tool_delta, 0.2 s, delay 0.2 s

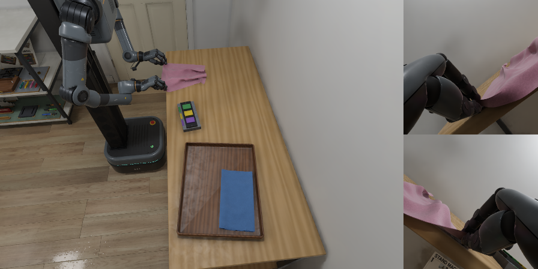R -224 932 1014, 76 64 8, 63 -76 14, 0, tips 16 40 124, 24 50 125, 6 46 124, -14 43 56. L -247 931 1242, 76 64 8, -65 76 1, 0, tips 17 -36 125, 24 -51 125, 6 -49 125, -13 -40 67. Base. Camera 953, -1 81 59, 100 1 0

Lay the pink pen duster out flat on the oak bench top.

R500502499t505531485i498481491m500488492r500500500 L500498499t504466484i498519492m500516490r500500495
